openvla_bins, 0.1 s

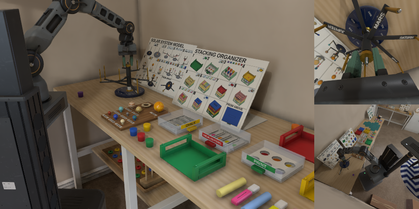R -159 -225 1536, 3 93 37, -98 10 -17, 28. Base. Camera 1285, -2 -93 -37

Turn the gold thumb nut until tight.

128 128 128 128 128 128 116 128 128 128
